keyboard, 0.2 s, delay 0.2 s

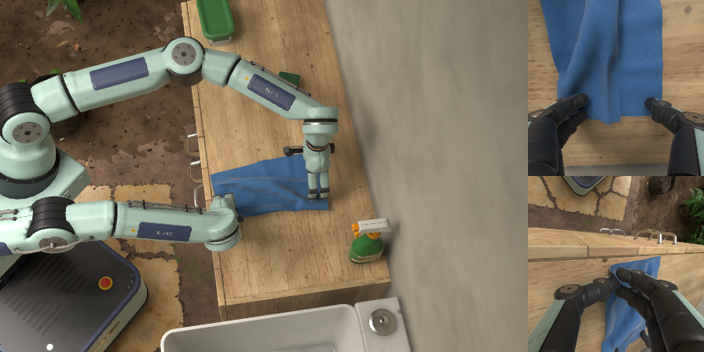R -78 1661 705, 2 87 50, -17 -49 86, 0, tips 0 -6 173, 15 9 176, -15 8 176. L 151 1667 827, 1 100 -2, -14 2 99, 96, tips 0 60 177, 15 -56 178, -15 -61 178. Camera 2509, 1 90 44, 100 -1 0

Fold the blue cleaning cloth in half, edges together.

L> s1 z21 thumb 0 3 0 index 0 -2 0 middle 0 -2 1
